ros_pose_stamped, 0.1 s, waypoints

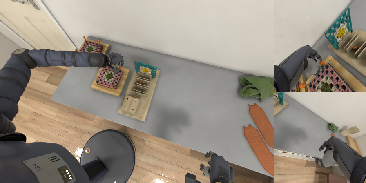R 470 -386 197, 0 0 -100, 99 12 0, 15, tips 15 26 124, 15 68 126, 6 43 74, -10 40 66, -22 39 59. L 594 258 104, 3 0 -100, -100 -9 -3, 7, tips 15 -30 124, 16 -62 126, 7 -43 74, -10 -40 66, -21 -39 60. Base. Camera 368 -139 794, 23 27 -93, 67 -74 -5
right_pose: {position: {x: 0.4701, y: -0.3859, z: 0.1974}, orientation: {x: 0.665, y: 0.747, z: 0.000, w: 0.002}}
right_gripper: {position: 0.0152}
right_thumb: {thumb_x: 0.0145, thumb_y: 0.0256, thumb_z: 0.1238}
right_index: {index_x: 0.0152, index_y: 0.0684, index_z: 0.1258}
right_middle: {middle_x: 0.0063, middle_y: 0.0431, middle_z: 0.0738}
right_ring: {ring_x: -0.0097, ring_y: 0.0399, ring_z: 0.0655}
right_little: {little_x: -0.0216, little_y: 0.0389, little_z: 0.0590}
left_pose: {position: {x: 0.5936, y: 0.2577, z: 0.1042}, orientation: {x: -0.739, y: 0.674, z: -0.011, w: 0.011}}
left_gripper: {position: 0.0072}
left_thumb: {thumb_x: 0.0151, thumb_y: -0.0304, thumb_z: 0.1241}
left_index: {index_x: 0.0155, index_y: -0.0618, index_z: 0.1255}
left_middle: {middle_x: 0.0067, middle_y: -0.0434, middle_z: 0.0743}
left_ring: {ring_x: -0.0099, ring_y: -0.0401, ring_z: 0.0663}
left_little: {little_x: -0.0214, little_y: -0.0390, little_z: 0.0599}
base: {forward: 0.0000, left: 0.0000, turn_left: 0.000}

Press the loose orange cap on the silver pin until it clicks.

right_pose: {position: {x: 0.4701, y: -0.3858, z: 0.1978}, orientation: {x: 0.665, y: 0.747, z: 0.000, w: 0.002}}
right_gripper: {position: 0.0154}
right_thumb: {thumb_x: 0.0147, thumb_y: 0.0258, thumb_z: 0.1238}
right_index: {index_x: 0.0150, index_y: 0.0682, index_z: 0.1257}
right_middle: {middle_x: 0.0063, middle_y: 0.0431, middle_z: 0.0739}
right_ring: {ring_x: -0.0098, ring_y: 0.0403, ring_z: 0.0647}
right_little: {little_x: -0.0212, little_y: 0.0390, little_z: 0.0586}
left_pose: {position: {x: 0.5935, y: 0.2576, z: 0.1042}, orientation: {x: -0.739, y: 0.674, z: -0.011, w: 0.011}}
left_gripper: {position: 0.0017}
left_thumb: {thumb_x: 0.0151, thumb_y: -0.0344, thumb_z: 0.1241}
left_index: {index_x: 0.0164, index_y: -0.0576, index_z: 0.1253}
left_middle: {middle_x: 0.0066, middle_y: -0.0439, middle_z: 0.0744}
left_ring: {ring_x: -0.0099, ring_y: -0.0401, ring_z: 0.0667}
left_little: {little_x: -0.0213, little_y: -0.0389, little_z: 0.0604}
base: {forward: 0.0006, left: 0.0001, turn_left: 0.000}
